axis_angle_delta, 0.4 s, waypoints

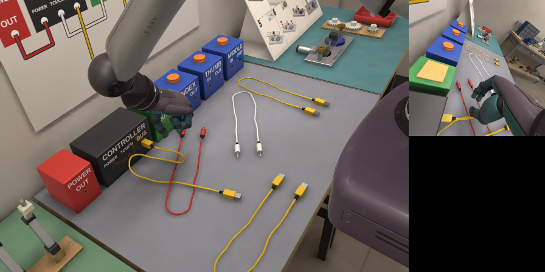R 555 46 884, 12 -2 -99, -22 -98 -1, 18, tips 15 30 124, 24 63 126, 6 63 125, -10 40 66, -21 39 59. Base. Camera 43 451 1394, 55 -54 -64, -75 -66 -8

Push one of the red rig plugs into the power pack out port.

position: 2.9 -4.7 -5.3; rotation: 0.12 0.18 -0.98 20.5; gripper: 1.9; thumb: 0.0 0.0 0.0; index: 0.0 0.0 0.0; middle: 0.0 0.0 0.0; ring: 0.0 0.0 0.0; little: 0.1 0.0 0.0
base: 0.0 0.0 0.0
